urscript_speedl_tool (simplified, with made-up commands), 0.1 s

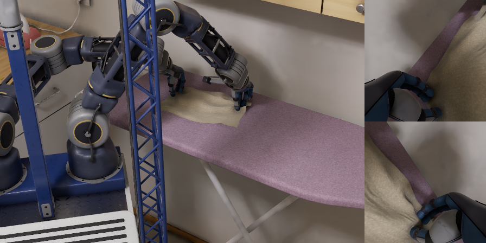R 155 1014 1620, 0 100 0, 44 0 90, 14, tips 13 25 104, 20 51 104, 5 53 104, -8 34 55. L -46 1013 1716, 0 100 0, -54 0 -84, 19, tips 13 -22 105, 20 -54 105, 5 -54 105, -8 -33 56. Camera 1906, -1 55 83, 100 3 0

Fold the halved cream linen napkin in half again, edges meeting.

right: speedl(in_tool([-0.013, 0.061, 0.005, -0.06, -0.02, -0.19]), a=5)
right: rq_move(255)
right: set_thumb([0.000, 0.000, 0.000])
right: set_index([0.000, 0.000, 0.000])
right: set_middle([0.000, 0.000, 0.000])
right: set_ring([0.000, 0.000, -0.014])
left: speedl(in_tool([-0.007, -0.018, -0.007, 0.00, 0.00, 0.00]), a=5)
left: rq_move(203)
left: set_thumb([0.000, 0.000, 0.000])
left: set_index([0.000, 0.000, 0.000])
left: set_middle([0.000, 0.000, 0.000])
left: set_ring([0.000, 0.000, 0.000])
